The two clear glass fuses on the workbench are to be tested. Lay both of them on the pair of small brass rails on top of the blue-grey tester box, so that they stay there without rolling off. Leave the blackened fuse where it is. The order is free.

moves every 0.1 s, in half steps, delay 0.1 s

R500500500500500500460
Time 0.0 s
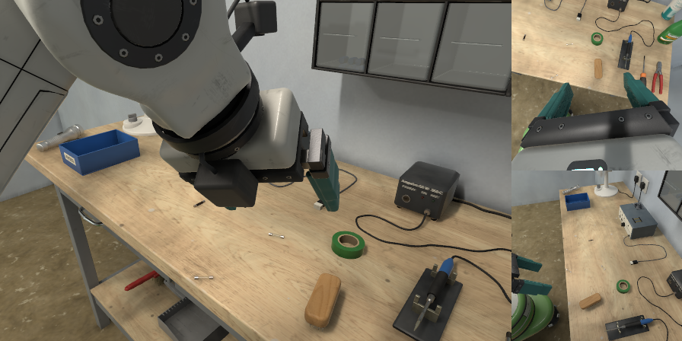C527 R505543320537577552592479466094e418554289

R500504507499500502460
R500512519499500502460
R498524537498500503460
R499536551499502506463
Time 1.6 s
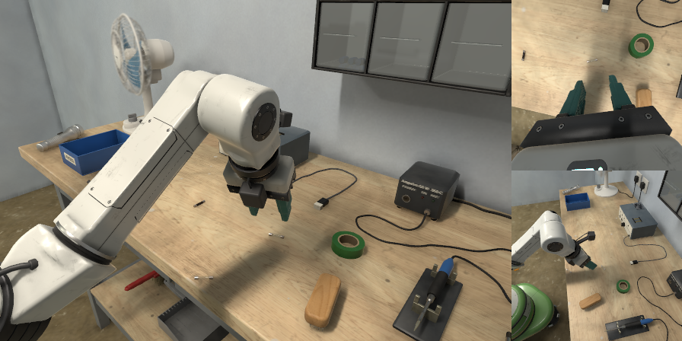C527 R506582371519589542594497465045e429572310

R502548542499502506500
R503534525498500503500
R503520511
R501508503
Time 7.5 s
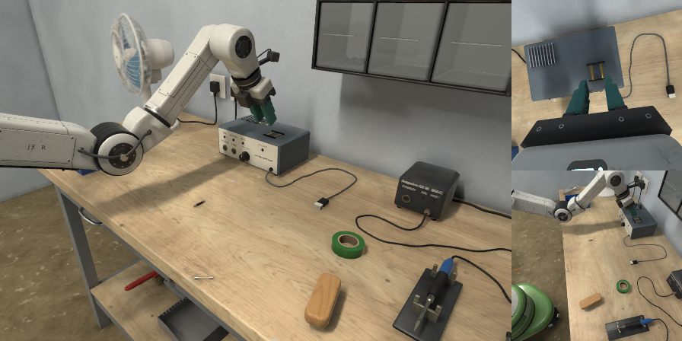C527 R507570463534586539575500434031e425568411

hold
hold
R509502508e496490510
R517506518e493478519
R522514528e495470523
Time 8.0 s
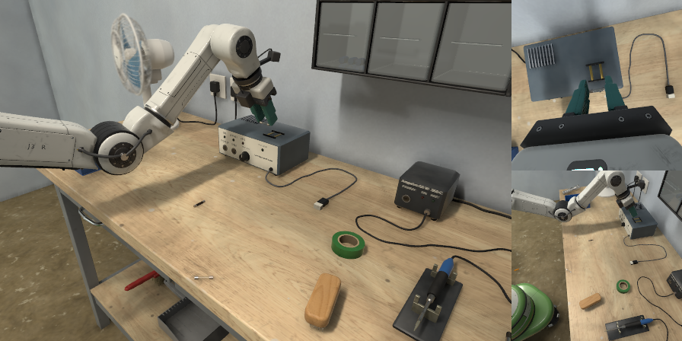C527 R508570463534586539575500434031e425567412

R528520531e496466521
R529526530e498468518
R523528524501502498500e498474518
R515526517e499488509
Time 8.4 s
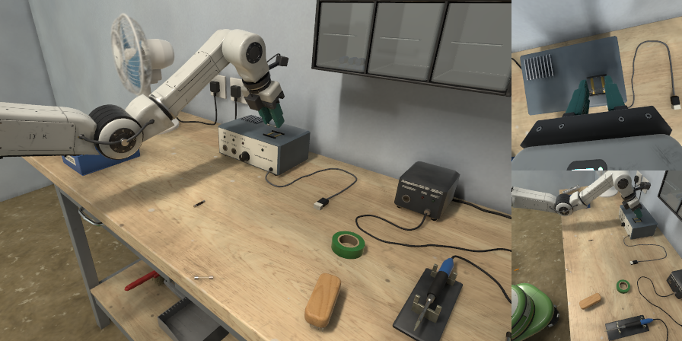C527 R514574469534586539575500434031e424560416

R507518511
R505514503
R502512501500500500514
R502508501
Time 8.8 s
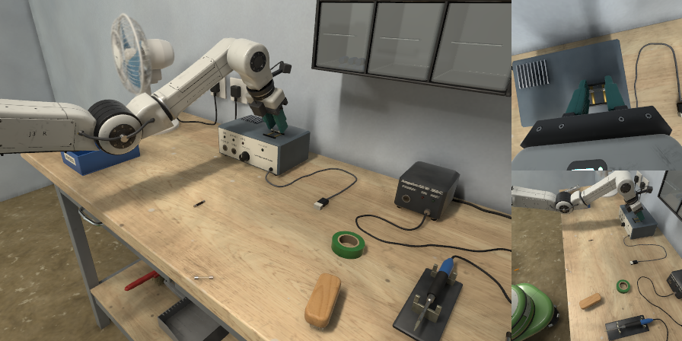C527 R516579472534586539575500433031e424559417

hold
hold
hold
hold
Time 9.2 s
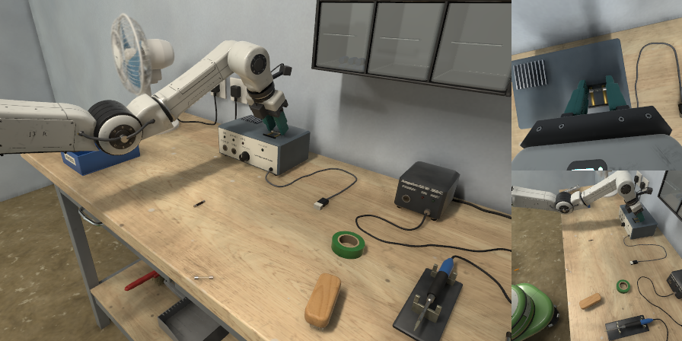C527 R516580472534586538575500433039e424559417

hold
hold
R492492486
R486484470500498500500
R478482448499496502500
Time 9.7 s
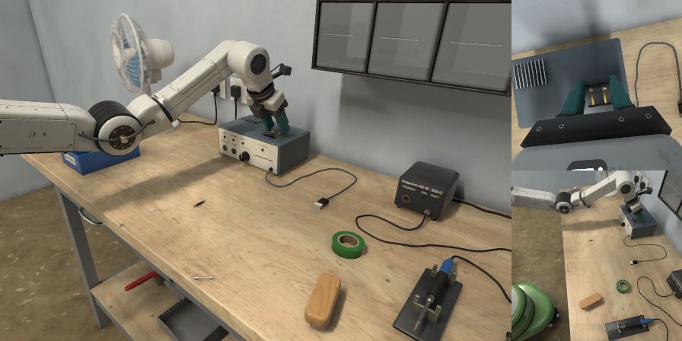C527 R515579471534586538575500433045e423560417

R474488429499492502500e486536496
R469492410497486501500
R466496401496482502500
R465502393495480504500
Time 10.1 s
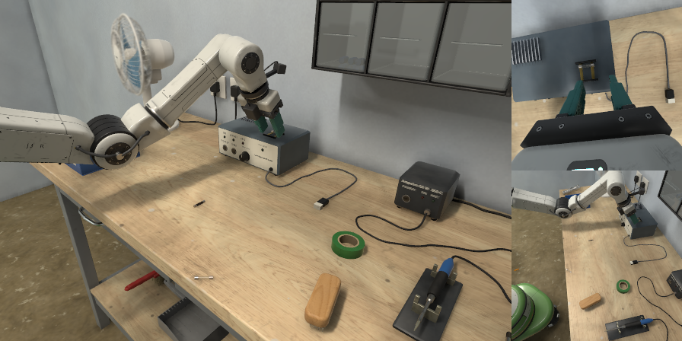C527 R510576457532586540578500438045e421568415

R468502397496480502500
R474502413496484502500e489498514
R480502431498488503500e476460553
R478506444498488503500e475442562
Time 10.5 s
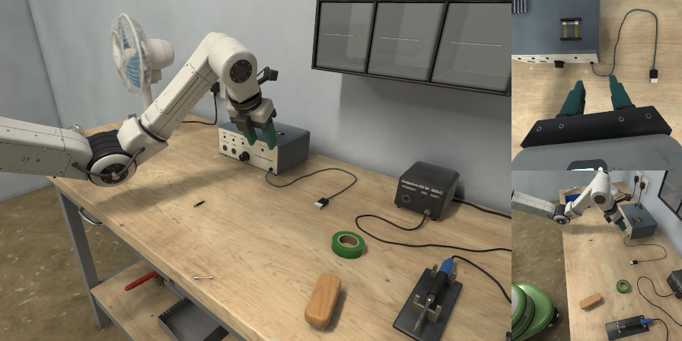C527 R504576436526587542586499449045e420574413

R477506436496486502500e481436552
R471508418494484501500e492426542
R467510402493482503500e503422530
R466512396493480503500e515424514
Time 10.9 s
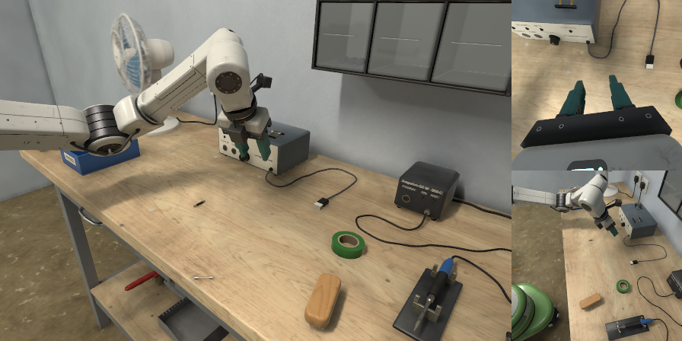C527 R499578421521588543590499457045e416561424

R466512396495478504500e523430500
R466512396496478502500e533440485
R468512393494478501500e535452477
R468514393494480501500e538460470
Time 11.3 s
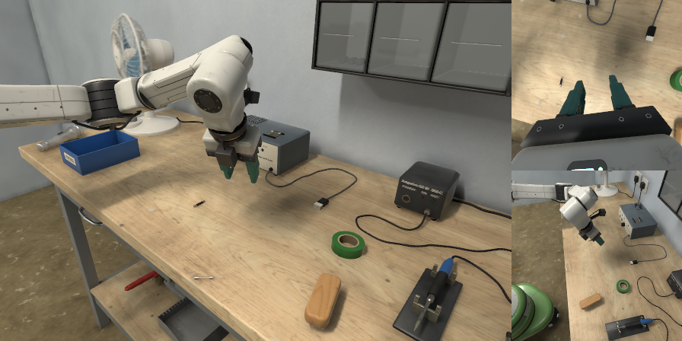C527 R492580400513589544596500471045e420546424

R468516393494480501500e544460459
R468516393494480501500e544456457
R467518394494478501500e544456452
R467518394494478501500e544458445
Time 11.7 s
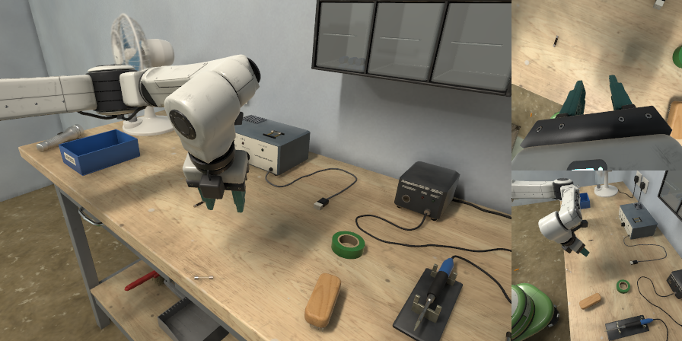C527 R485584377507590542599499485045e429538416

R469522398496480502500
R475520409497484501500
R477526427497488501500
R485520453497494501500
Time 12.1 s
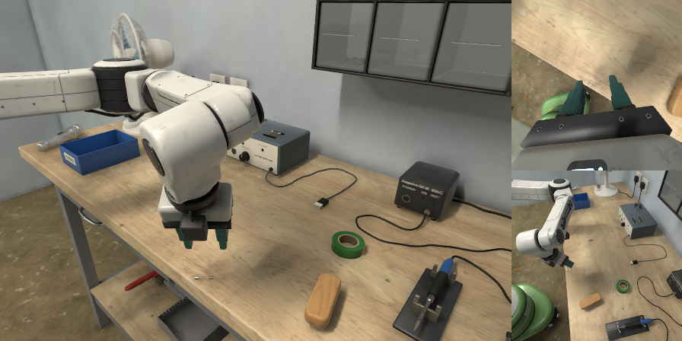C527 R479588356501591541600500499045e438535404

R491516473
R496510488
R499502497500498500500
hold
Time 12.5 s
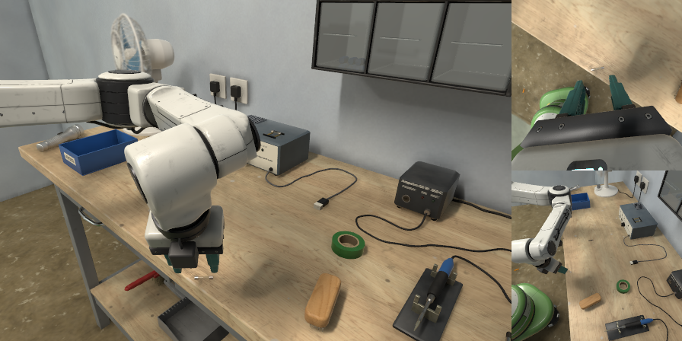C527 R476592349499592540600500502045e440539400

hold
R500500500
hold
hold
R499500502
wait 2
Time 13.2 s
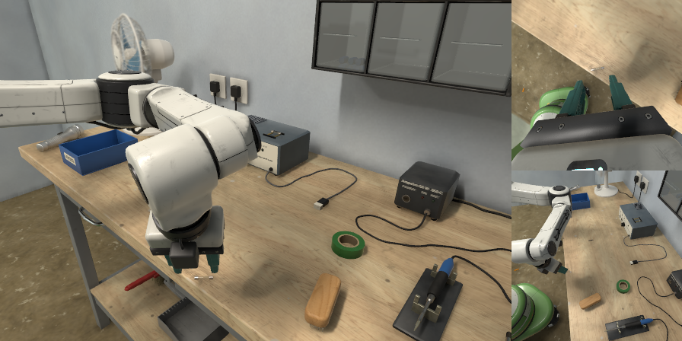C527 R476592349499592540600500503045e440539400

hold
R500506507
R501514517e492492516
R502524527e490482520
R503528533e489478521
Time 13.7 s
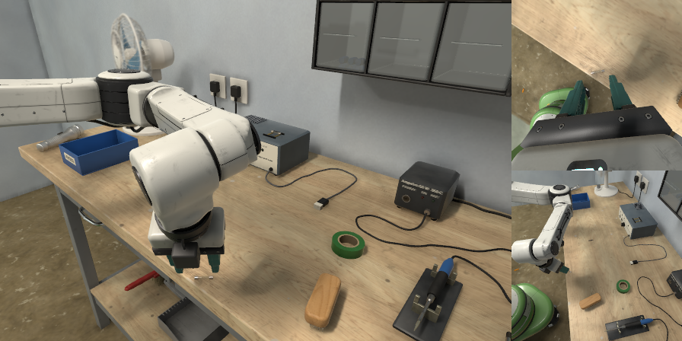C527 R476594352499592540600500503045e440539401

R502536534e488480523
R500538531e489480521
R500532519498502499500e494486510
R500524512e496492507
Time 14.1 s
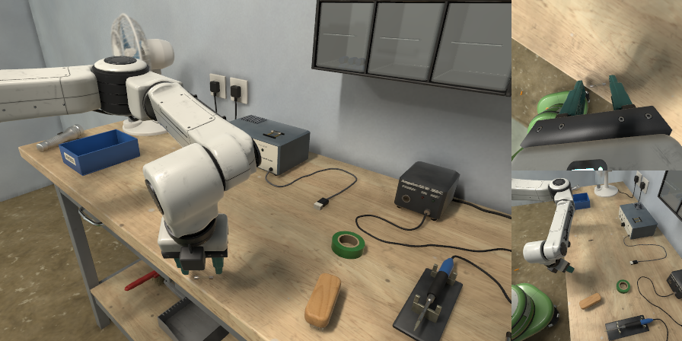C527 R477602358499592540600500503045e437534406

R500518507e498498503
R500512504e498504503
R501508503
R500504500
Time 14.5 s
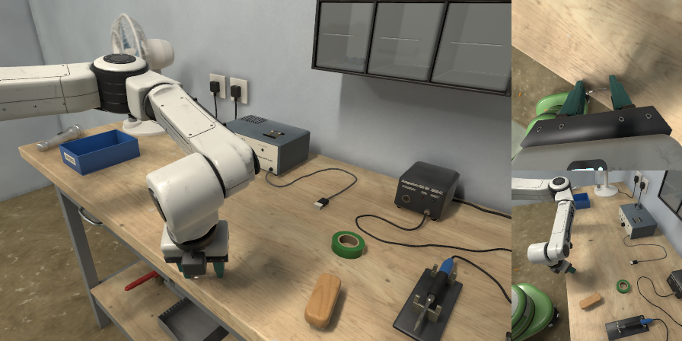C527 R477606360500592539600500502045e437534407

hold
R498500499500500500482
hold
hold
hold
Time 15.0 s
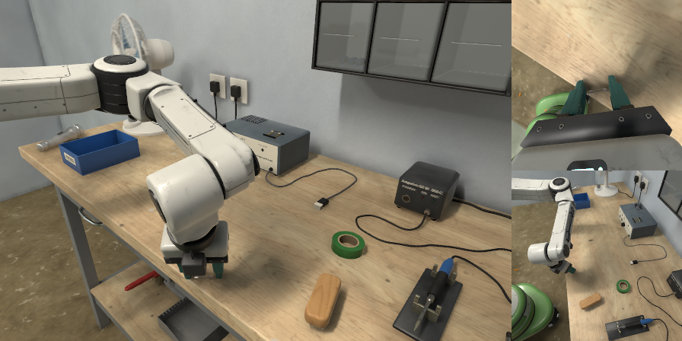C527 R477606360500592539600500502038e437534407

hold
hold
hold
R500500500500500500493
R500500500500500500504
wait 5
R502484501
R503468507
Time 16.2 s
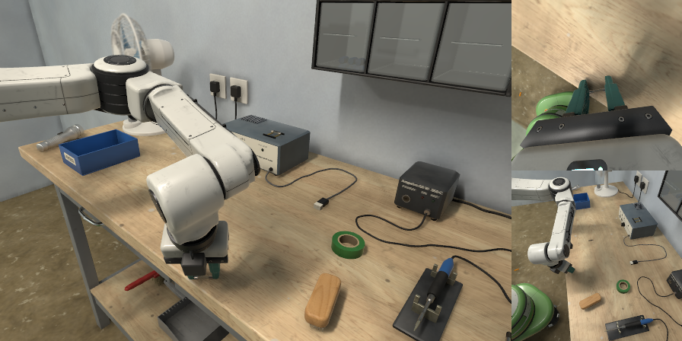C527 R477606360499592539600500502031e437534407

R507452523502506501500
R511442542502510501500
R518438566503514499500e467448541
R522442582504518500500
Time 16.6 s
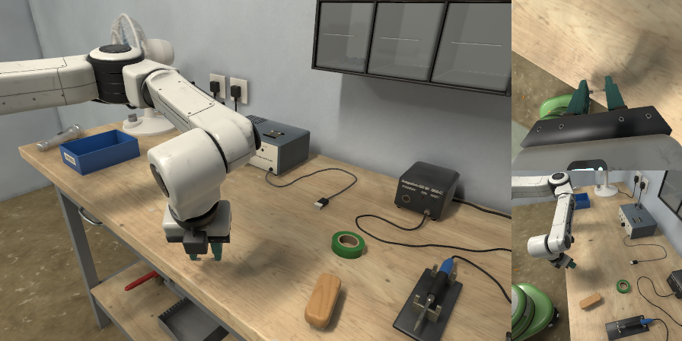C527 R478597365501592540600500498031e434529410

R523448592504520500500
R524454598503522499500
R524462600504522498500e450468546
R526466601506520499500e451468540
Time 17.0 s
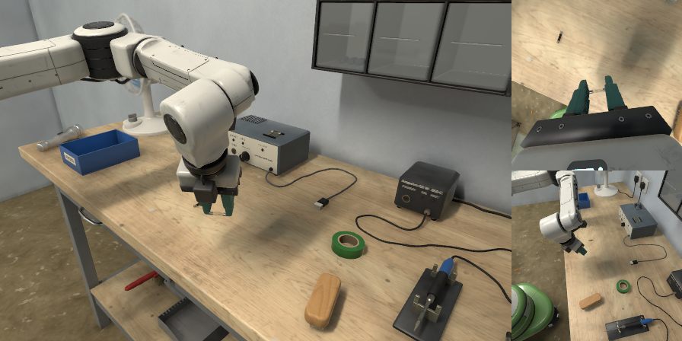C527 R483586383507591541599500484031e425520420

R529470601506520499500e449476539
R528472602504522498500e452484536
R528474602504522498500e453488534
R528474602504520498500e455492531
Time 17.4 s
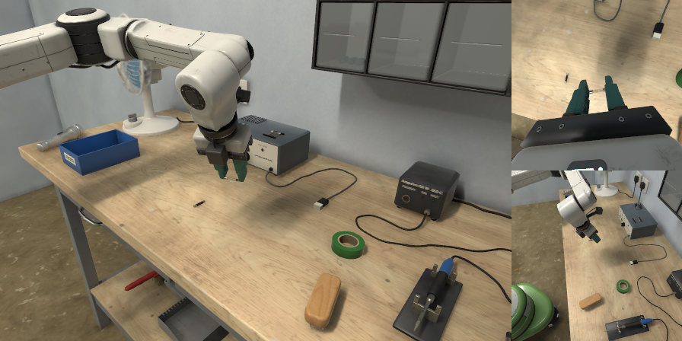C527 R489579405514589543595500468031e415514428

R528478602504520498500e460496527
R528480602504520498500e465500523
R531480602504522498500e468506520
R531482602504522498500e475512517
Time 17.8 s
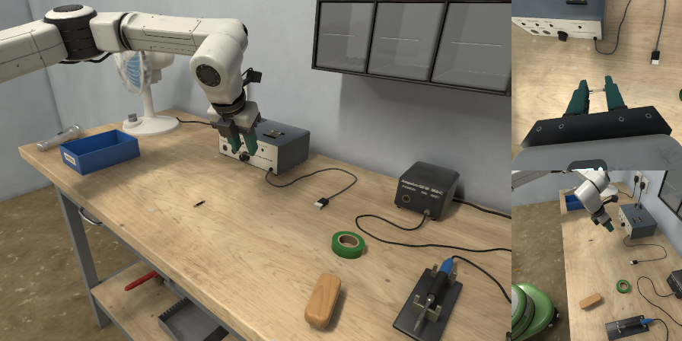C527 R495574427521588542589500455031e406514434

R531484602504520498500e480512513
R532486600502520497500e489516510
R533490591502520497500e497516505
R529494577504516498500
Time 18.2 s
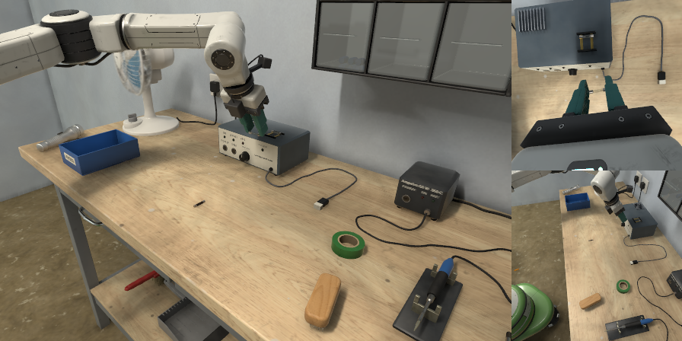C527 R501571449529587540581500441031e403516437

R525496554504512498500
R519500533501508498500
R511500516501504498500
hold
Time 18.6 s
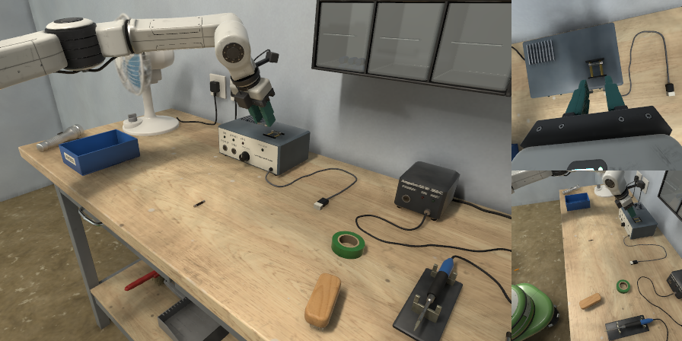C527 R507570462533586538575500434031e404519436

hold
hold
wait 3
R499498497
hold
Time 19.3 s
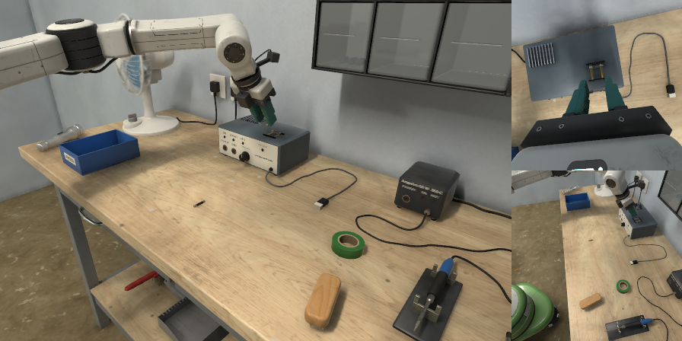C527 R507570462534586538575500434031e405520436

R501498498
hold
hold
R506504506
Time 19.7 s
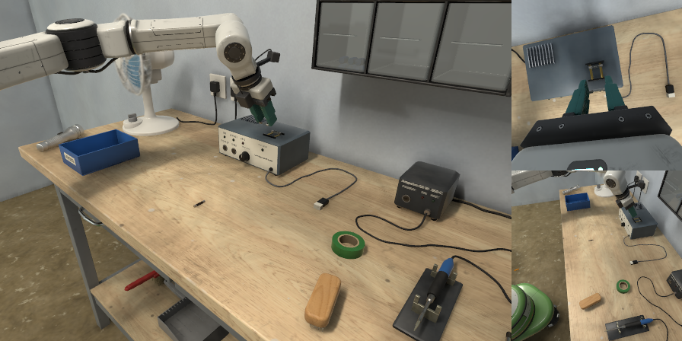C527 R507570462534586538575500434031e405520436

R512510515
R518518521
R521524523
R519528519
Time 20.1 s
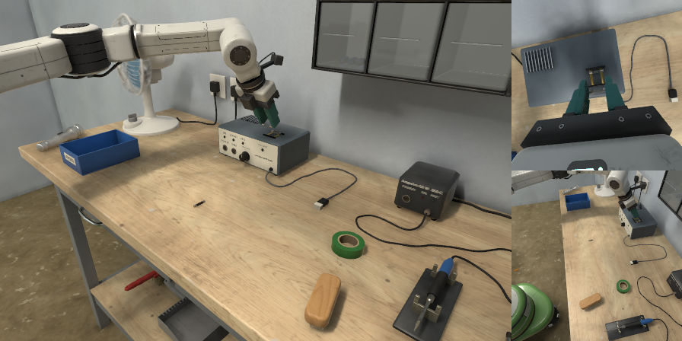C527 R510573466534586538575500434031e407522435

R513526513
R506522509
R504516505
R502512501
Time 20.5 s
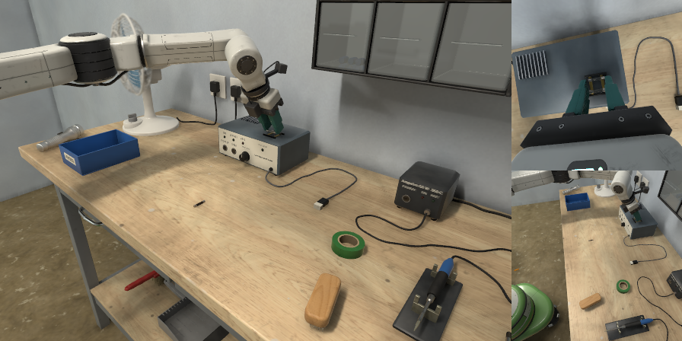C527 R513578468534586538575500434031e411526433

R502510501500500500515
R500506500500500500514
hold
hold
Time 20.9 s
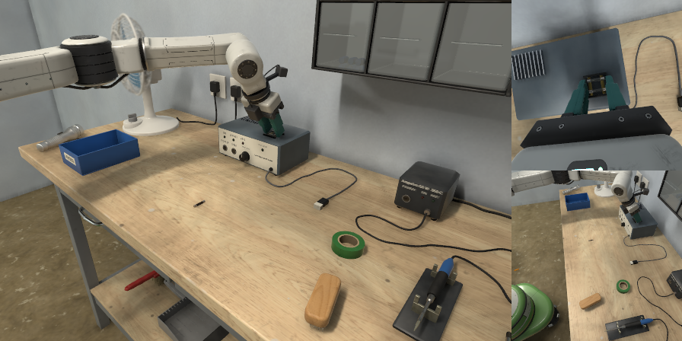C527 R513580468534586538575500434038e411527433

hold
hold
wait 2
R497488498
R494476494500500500540
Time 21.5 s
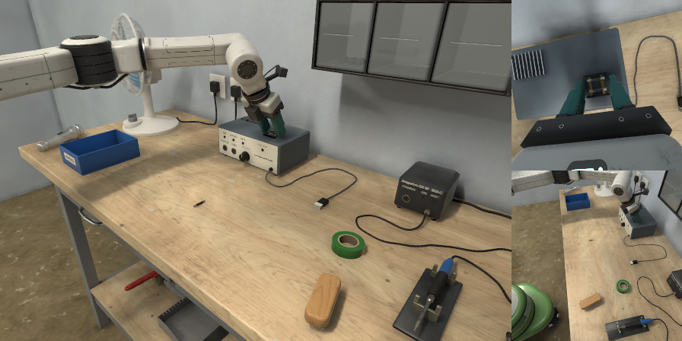C527 R513580468534586538575500434045e411527433

R488462485500500500540
R480456476500500500540e474464512
R468448464500500500540
R458448455500500500540
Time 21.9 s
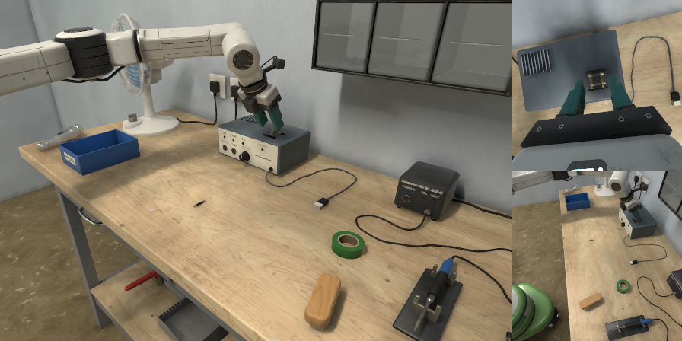C527 R510573465534586539575500434045e408522435

R457456452500500500540
R461468457
R472478466
R482486477
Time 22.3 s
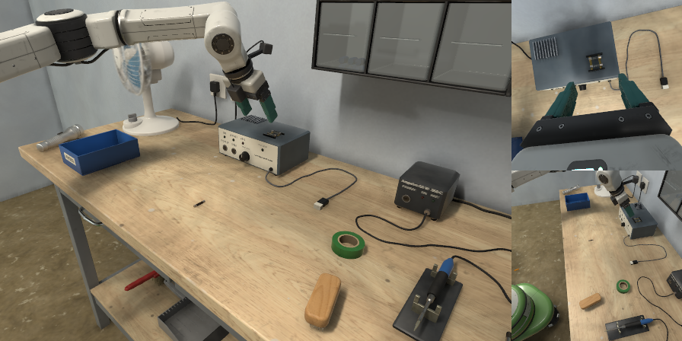C527 R502564456535585539575500434081e399515438

R490494489
hold
hold
hold
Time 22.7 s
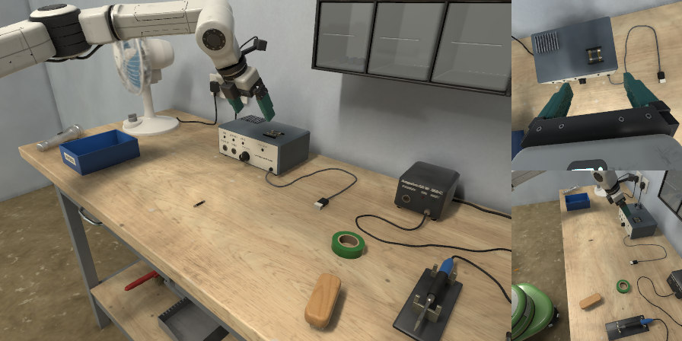C527 R499562453534586539575500434094e397513439

hold
hold
hold
hold
